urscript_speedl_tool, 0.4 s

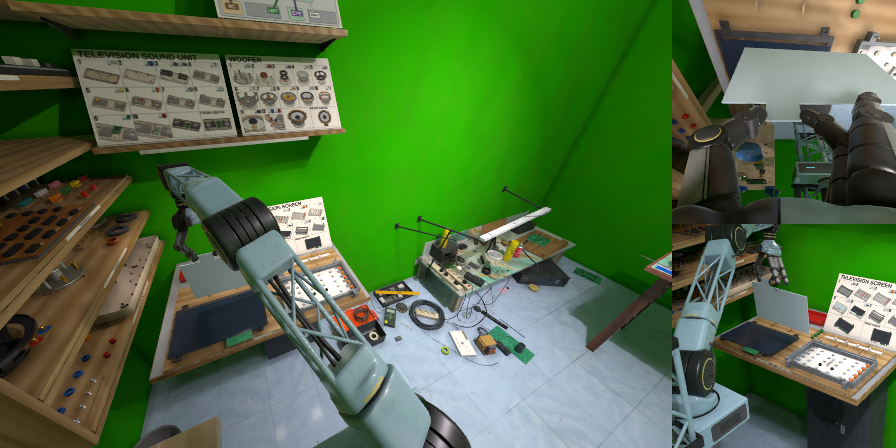R -476 524 629, 14 96 -22, 91 -3 41, 44, tips 0 -35 175, 30 103 174, 0 32 178, -30 103 174. Base. Camera 838, 0 54 84, 100 0 0

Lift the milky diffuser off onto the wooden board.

speedl(in_tool([0.001, -0.170, 0.027, 0.00, 0.00, 0.00]), a=5)
rq_move(206)
set_thumb([0.000, 0.000, 0.000])
set_index([0.000, 0.000, 0.000])
set_middle([0.000, 0.000, 0.000])
set_ring([0.000, 0.000, 0.000])
set_base([0.000, 0.000, 0.000])
